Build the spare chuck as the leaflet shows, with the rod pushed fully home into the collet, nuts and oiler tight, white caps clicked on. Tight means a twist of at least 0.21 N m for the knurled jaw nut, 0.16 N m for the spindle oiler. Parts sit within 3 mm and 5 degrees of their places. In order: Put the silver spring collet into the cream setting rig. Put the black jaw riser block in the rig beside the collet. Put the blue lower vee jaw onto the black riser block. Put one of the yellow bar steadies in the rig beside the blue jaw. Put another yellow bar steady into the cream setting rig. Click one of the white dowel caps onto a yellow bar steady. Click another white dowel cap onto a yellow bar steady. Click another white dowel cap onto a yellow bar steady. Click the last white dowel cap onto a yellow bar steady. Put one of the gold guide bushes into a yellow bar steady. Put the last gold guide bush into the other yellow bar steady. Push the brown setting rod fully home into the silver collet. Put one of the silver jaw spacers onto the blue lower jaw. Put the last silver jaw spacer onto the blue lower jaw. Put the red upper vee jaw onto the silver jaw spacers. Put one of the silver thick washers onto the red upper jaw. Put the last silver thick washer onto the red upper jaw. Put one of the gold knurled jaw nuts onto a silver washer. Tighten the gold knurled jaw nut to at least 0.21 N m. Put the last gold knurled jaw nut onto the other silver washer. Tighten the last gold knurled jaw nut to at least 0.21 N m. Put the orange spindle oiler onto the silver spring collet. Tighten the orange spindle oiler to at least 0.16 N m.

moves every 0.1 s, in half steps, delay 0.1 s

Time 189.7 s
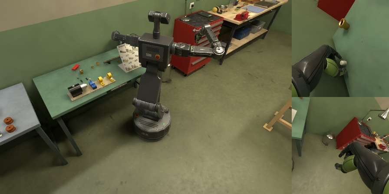C546 R634712655501600499486501599013t515527625i515567625m507544574r490540566l479539560e655687562 L421784771478594526423500437021t515478624i515428626m506456574r490460566l479461560e423705679

Lt500495500i500506500
Lt500496500i500506500
Lt500496500i500506500
Lt500496500i500506500
Lt500496500i501506500
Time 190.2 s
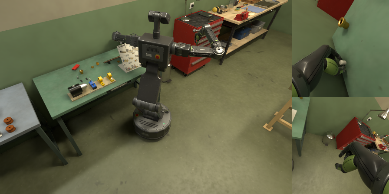C546 R634712655501600499486501599013t515527625i515567625m507544574r490540566l479539560e655687562 L421784771478594526423500437009t515471624i515437626m506456574r490460566l479461560e424706679

Lt500496500i501506500
Lt500496500i501506500
Lt500497499i500505498
Lt500492497i501509496m500500498r500500498l500500498
Lt501487496i502512495m500500497r500500497l501500497
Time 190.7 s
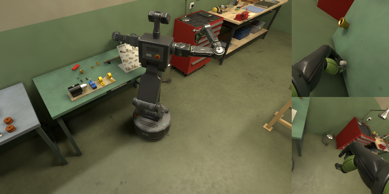C546 R634712655501600499486501599013t515527625i515567625m507544574r490540566l479539560e655687562 L421784771478594526423500437006t515470624i516442625m506456574r490460566l479461559e424706679

Lt501486496m500500497r500500497
Lt501489497i501509497m500500497r500500497l501499497
Lt501494499i501505499m500500497r500500497
Lm500500497r500500497l500500498
Lm500500497r500500497l500500498
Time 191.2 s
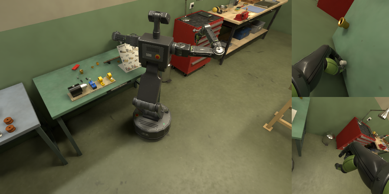C546 R634712655501600499486501599013t515527625i515567625m507544574r490540566l479539560e655687562 L421784771478594526423500437005t515469624i516441626m506456569r490460561l479460555e424706679

L501492497m500500497r500499498
L501470497e487488488
L502442493i500506498m500500498l500499499e471472481
L513422480r499499499
L524416467499500503500
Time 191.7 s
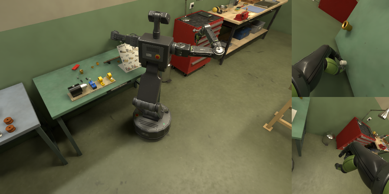C546 R634712655501600499486501599013t515527625i515567625m507544574r490540566l479539560e655687562 L422774769478594527423500437005t515469624i516441626m506456565r490459559l479459553e417699674

L530416460
L531420460t501493498i501507498r500499499
L525432466t501491497i501509497m500499499l500499499
L518448476t501490497i502510497m500499498r500499498
L509472486t501492498i502509497l500499499
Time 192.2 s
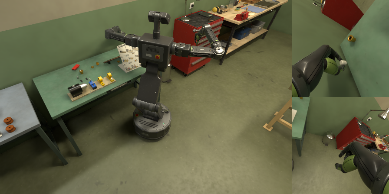C546 R634712655501600499486501599013t515527625i515567625m507544574r490540566l479539560e655687562 L429755761478594527423500437005t516468624i516442626m506455564r490458557l478458552e408691662

L502490495t500495499i501506498
Lm500501501r500500501l501501500
Li500505498l501501501
Lt501494498
B496502506
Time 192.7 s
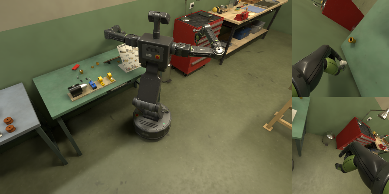C546 R634712655501600499486501599013t515527625i515567625m507544574r490540566l479539560e655687562 L429754760478594526423499437005t515469624i516442625m507456564r490458557l479459552e408691662

L501496497 B490504517
B482507530
B475510541
B469512551
B464513559
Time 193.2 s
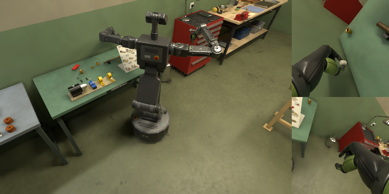C546 R615712660501600499472501596013t515527625i515567625m507544574r490540566l479539560e650687570 L396754734474594523433499426005t516469624i516442625m507456565r490458558l479459552e392691637

B460514567
B456516572
B454516575
B454516576
B454516576
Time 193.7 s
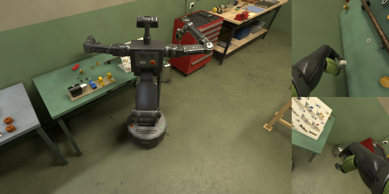C546 R580712662501600499448501586013t515527625i515567625m507544574r490540566l479539560e636687585 L350754679470594516453500412005t516469624i516442625m507456565r490458558l479459552e369691580

B456516573
B459514568
B463513560
B468512552
B475510543
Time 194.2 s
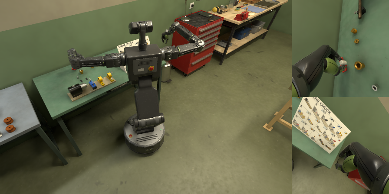C546 R545712655501600500428501569013t515527625i515567625m507544574r490540566l479539560e620687595 L319754611467594507478500402005t516469624i516442625m507456565r490458558l479459552e363691525

B482507532
B488505520
hold
hold
hold
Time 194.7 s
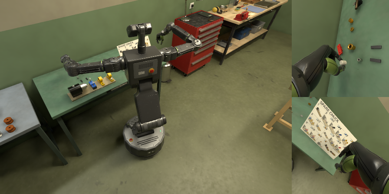C546 R539712653501600500425501566013t515527625i515567625m507544574r490540566l479539560e616687597 L315754598466594506483500401005t516469624i516442625m507456565r490458558l479459552e364691510

hold
L501498496
hold
hold
hold
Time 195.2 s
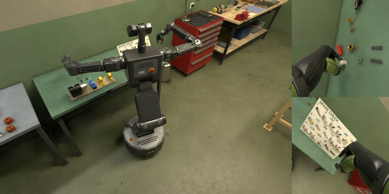C546 R539712653501600500425501566013t515527625i515567625m507544574r490540566l479539560e616687597 L315754598466594505483500401005t516469624i516442625m507456565r490458558l479459552e364691510

hold
L527482490500510500500
L553466481500520500500
L571456472502526501500t500493498i501506498
L583454468502532501500t500492498i501508498
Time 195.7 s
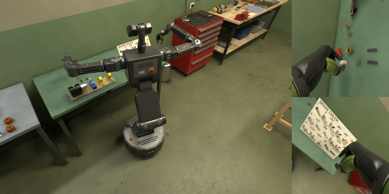C546 R539712653501600500425501566013t515527625i515567625m507544574r490540566l479539560e616687597 L327747595467594511468500405005t516468624i516442625m507456565r490458558l479459552e365690502

L589462465500532500500t500491497i501509497m500499499r500500499l500500499
L586474467498530499500t501489497i502511496
L574488471498526499500t501488497i502512496l500499499
L564494474500522500500t501487496i502513495m500500499r500499499
L570498470501524498500
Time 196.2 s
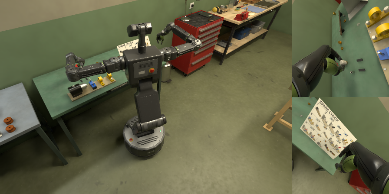C546 R539712653501600500425501566013t515527625i515567625m507544574r490540566l479539560e616687597 L348743587471594519445500416004t515468624i516442625m507455563r490457556l478458551e370690490

L578500466499530497500t501491498i502509498
L576500465498532499500t501490497i502510497e518506468
L568498471500530500500t501489497i502512496e518508474
L559500476501526498500t501487496i502513495e516504480
L555506477501524498500e512500483
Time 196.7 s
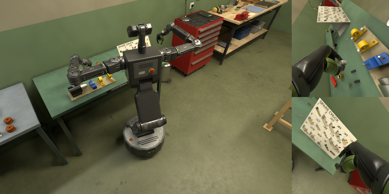C546 R539712653501600500425501566013t515527625i515567625m507544574r490540566l479539560e616688597 L365743580477594525426500432004t515468624i516442625m507455563r490457556l478458551e375691481

L562522473500524500500t501489497i501510496e515502482
L572538470498526499500t501494498i500506498e513502481
L569556471500520500500t501495499i500505499m500500501e514498484
L564570474500514500500r500500501l500501501e510496489
L559574476500510500500i501506498r500501501e501496496
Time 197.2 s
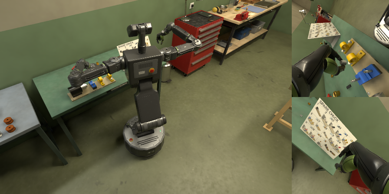C546 R539712653501600500425501566013t515527625i515567625m507544574r490540566l479539560e616687597 L383755572482594529415499448005t515468624i516441626m507455564r490457556l478458551e378690477

Re500500500 L554574479501510498500t501493498i502508497e497500503
L546562482501508498500t501491498i502509497r500500499l501500500
L536546487500506500500t501489497i501510497m500500499l501499499
L520526490t501488496i501511496
Lt501493498i501507498
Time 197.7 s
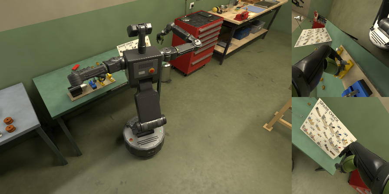C546 R539712653501600500425501566013t515527625i515567625m507544574r490540566l479539560e616687597 L394770568484594530411500454004t516467624i516442625m507455563r490457556l478458551e377690478

Lt500496499i501505498
Lm500500501r500500501l500501501
L500498500
Lm500501502
hold
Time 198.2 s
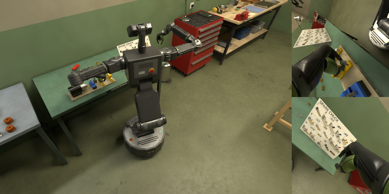C546 R539712653501600500425501566013t515527625i515567625m507544574r490540566l479539560e616687597 L394770568484594530411500454004t515468624i516442625m507456565r490457557l478459552e377690478

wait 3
L499500502
hold
L498500499
hold
hold
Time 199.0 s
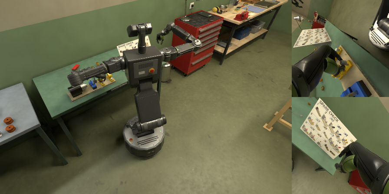C546 R539712653501600500425501566013t515527625i515567625m507544574r490540566l479539560e616687597 L394771568484594530411500454004t515468624i516442625m507456565r490457557l478459552e377690478

hold
L499502502
L496504505
L494504504
L494504504
L494504504
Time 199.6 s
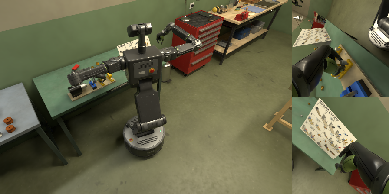C546 R539712653501600500425501566013t515527625i515567625m507544574r490540566l479539560e616687597 L393772569484594530411500454004t515468624i516442625m507456565r490457557l478459552e376690480

L494504504
L497506503
L499506502
L500508500
L501508498
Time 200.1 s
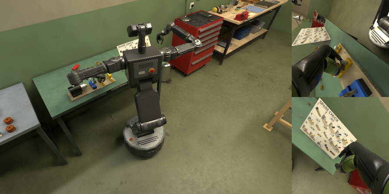C546 R539712653501600500425501566013t515527625i515567625m507544574r490540566l479539560e616687597 L392774570484594531411500454004t515468624i516442625m507456565r490457557l478459552e375691482

L500498500t501493498
L500496500t502492498i501506499m500499499
Lr499500499
Li501508498m500499498l500499499
Lt501492498
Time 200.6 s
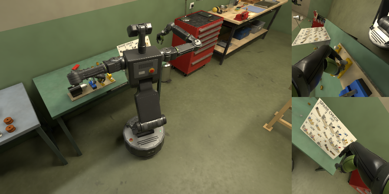C546 R539712653501600500425501566013t515527625i515567625m507544574r490540566l479539560e616687597 L392774570484594530411500454004t516467624i516442626m507455564r490457557l478459552e375691482

hold
Lt501493498i501507498r500499499
L501494498t501494498i501506498m500501501r501500500
L501486496r500500501l501501501
L501484498m500501502
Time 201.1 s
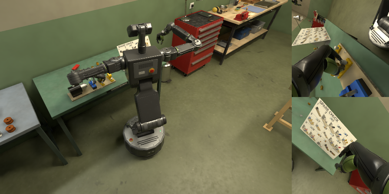C546 R539712653501600500425501566013t515527625i515567625m507544574r490540566l479539560e616687597 L392772570484594530411500454004t516467624i516442625m507455564r490457556l478458551e375690481

hold
hold
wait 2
L501500498
L500502500
L502506501
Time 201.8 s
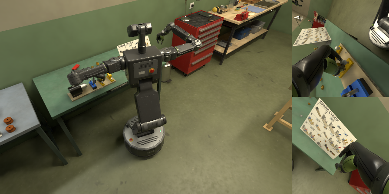C546 R539712653501600500425501566013t515527625i515567625m507544574r490540566l479539560e616687597 L392772570484594530411500454003t516467624i516442625m507456565r490457557l478459552e376690481

L502508501
L500508500
L500508500
L500508500
L500508500
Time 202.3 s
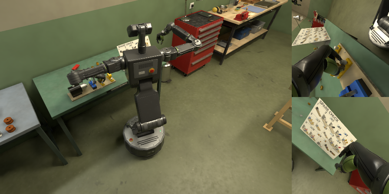C546 R539712653501600500425501566013t515527625i515567625m507544574r490540566l479539560e616687597 L392774570484594531411500454003t516467624i516442625m507456565r490457557l478459552e375690482

L501510498t500493498i501507498
Lt500494499i501507498m500499499
Lt500496499i501506498r500500499l500499499
L500498500t500495499i501507498m500499498
hold
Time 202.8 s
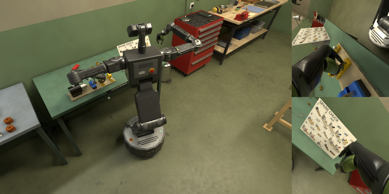C546 R539712653501600500425501566013t515527625i515567625m507544574r490540566l479539560e616687597 L393775570484594530411500454000t516461622i517448624m507455564r490457557l478458552e374691483

Lt500495499i501507498
Lt500494498i501507497
Li501508497r500499499
Lt500493498i501509497
hold
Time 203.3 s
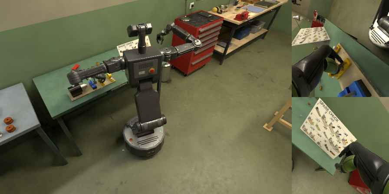C546 R539712653501600500425501566013t515527625i515567625m507544574r490540566l479539560e616687597 L393775570484594530411500454000t516460622i517449624m507455563r490457556l478458551e374691483

Lt499501502i500500501m499502512r500503510l501503509
Lt499500502
Lt500498501
Lt500495500
Lt501494498i501505498m500500499l500500499
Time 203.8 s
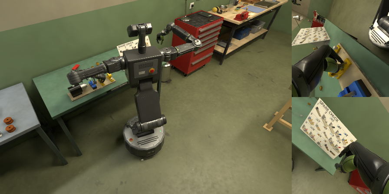C546 R539712653501600500425501566013t515527625i515567625m507544574r490540566l479539560e616687597 L392775570484594530411500454000t515461625i517448625m506457574r490460566l479461560e374691483

Lt501489496i502511496m500500497r500500498l500500497
Lt502485494i503516494r500500497l501500497
Lm500500497r500500497l501499497
Lt501486495m500500497r500500497
Lm500500497r500500497l501499498
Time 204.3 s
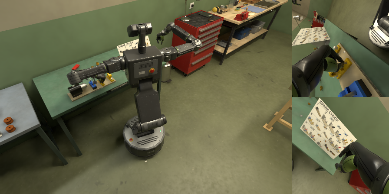C546 R539712653501600500425501566013t515527625i515567625m507544574r490540566l479539560e616687597 L392775570484594531411500454000t515459624i519450625m506457571r490460563l479460556e374691483

Lm501500497r500500497l500500498
Lm501500497r500500497l500500498
Lm500500497r500499497l500500498
Lm500500497l500499498
Lm500500497r500499498l500499498
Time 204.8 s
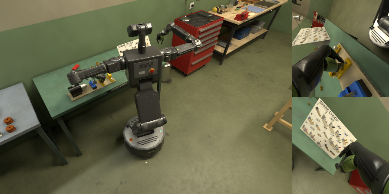C546 R539712653501600500425501566013t515527625i515567625m507544574r490540566l479539560e616687597 L392775570484594531411500454000t515459624i519450625m506457566r490459558l479460553e374691483

Lm500499498r500499498
Lr500499499l500499499
Lm500499499r500499499
L503488491t501488496i500512495m500499500r500499500
L507460481t501500498i499501498m500500504r500502502l501502502
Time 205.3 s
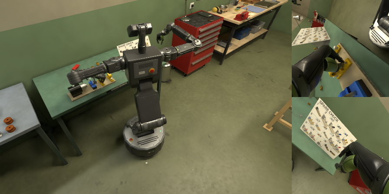C546 R539712653501600500425501566013t515527625i515567625m507544574r490540566l479539560e616687597 L393774570484594531411500454000t515459624i519450625m507455563r490458556l478458551e375690481

L505434479500496500500t500512500i497487500m500499507r500501505l501503505
L500422483499488497500t500516500i498482501m500501510r500501509l501502508
L488424492495478496500i497483501
L474432501494470494500l500500503
L466438507493466491500l500500501e512502489
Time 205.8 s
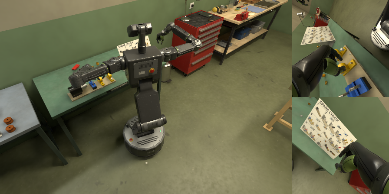C546 R539712653501600500425501566013t515527625i515567625m507544574r490540566l479539560e616687597 L391756566482595526418500443015t515474624i516432626m507456574r490459565l479461559e383687471

L463440508493466491500
L463440508492464493500
L464442506494464494500
L466444507494464492500
L465444509494464492500
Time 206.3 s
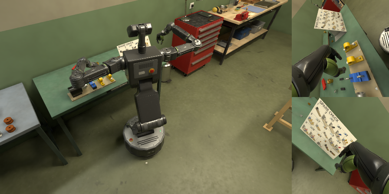C546 R539712653501600500425501566013t515527625i515567625m507544574r490540566l479539560e616688597 L381740568483598514441502419018t515476624i515431626m507456574r490459566l479461559e384686470

L465444509494464492500
L464446506496466492500
L463450508497466490500
L463452508497464490500
L464452506497464490500e490498511
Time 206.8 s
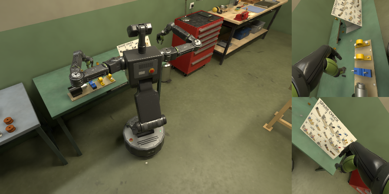C546 R539712653501600500425501566013t515527625i515567625m507544574r490540566l479539560e616688597 L370725570489599505475502403018t515476624i515431626m507456574r490459566l479461559e382684472

L464452506499464491500e490500511
L464452506499464491500e486502516
L464454506499466491500e485500518
L466460505499468491500
L473466503498474493500
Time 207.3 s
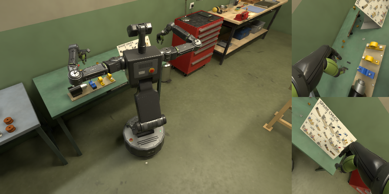C546 R539712653501600500425501566013t515527625i515567625m507544574r490540566l479539560e616688597 L361713572497600501505501400018t515476624i515431626m507456574r490459566l479461559e379684477

L484476503499482496500
L493488502
hold
hold
hold
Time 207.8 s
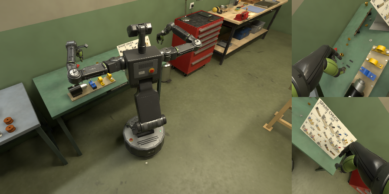C546 R539712653501600500425501566013t515527625i515567625m507544574r490540566l479539560e616687597 L358709573500600501516501401018t515476624i515431626m507456574r490459566l479461559e378684478

E506502
E525506
E553511
E584517
E613523
E636528
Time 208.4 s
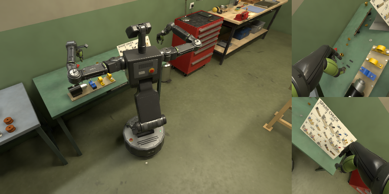C546 R539712653501600500425501566013t515527625i515567625m507544574r490540566l479539560e616687597 L358710573500600501516501401018t515476624i515431626m507456574r490459566l479461559e378684478

E650531
E656533
E651532
E638529
E616524
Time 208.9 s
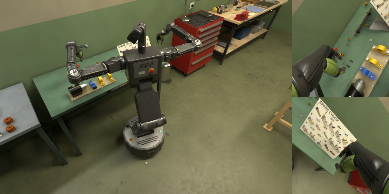C546 R539712653501600500425501566013t515527625i515567625m507544574r490540566l479539560e616687597 L358710573500600501516501401018t515476624i515431626m507456574r490459566l479461559e378684478

E588518
E554511
hold
hold
hold
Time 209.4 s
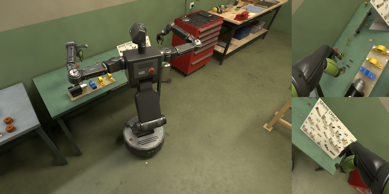C546 R539712653501600500425501566013t515527625i515567625m507544574r490540566l479539560e616687597 L358710573500600501516501401018t515476624i515431626m507456574r490459566l479461559e378684478

hold
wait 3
E490500
E467499
E437498
E406496
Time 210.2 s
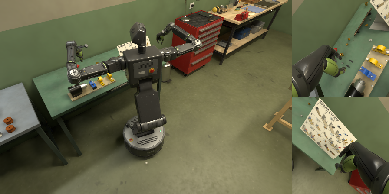C546 R539712653501600500425501566013t515527625i515567625m507544574r490540566l479539560e616687597 L358710573500600501516501401018t515476624i515431626m507456574r490459566l479461559e378684478

E379496
E359495
E347495
E345494
E352495
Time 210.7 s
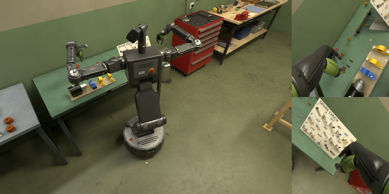C546 R539712653501600500425501566013t515527625i515567625m507544574r490540566l479539560e616687597 L358710573500600501516501401018t515476624i515431626m507456574r490459566l479461559e378684478

E368495
E391496
E422497
E455499
hold
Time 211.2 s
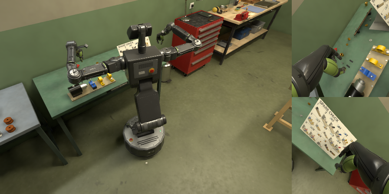C546 R539712653501600500425501566013t515527625i515567625m507544574r490540566l479539560e616687597 L358710573500600501516501401018t515476624i515431626m507456574r490459566l479461559e378684478

hold
hold
hold
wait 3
B500500502
B500500506
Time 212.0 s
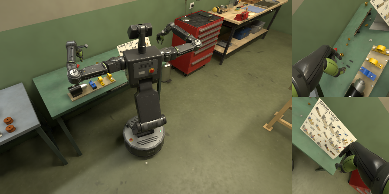C546 R539712653501600500424501565013t515527625i515567625m507544574r490540566l479539560e616687597 L358710572500600501516501401018t515476624i515431626m507456574r490459566l479461559e378684478

B500500511
B500500515
B500500519
B500500524
B500500528
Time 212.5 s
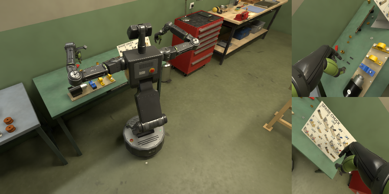C546 R530712656501600500420501560013t515527625i515567625m507544574r490540566l479539560e611687605 L356710562500600501523501403018t515476624i515431626m507456574r490459566l479461559e381684470

B500500532
B500500535
B500500539
B500500543
B500500547
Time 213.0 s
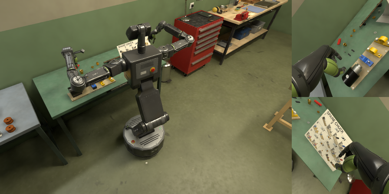C546 R514712659501600500413501549013t515527625i515567625m507544574r490540566l479539560e600687620 L353710543500600501536501407018t515476624i515431626m507456574r490459566l479461559e391684455

B501500550
B501500553
B500500557
B500500560
B500500563
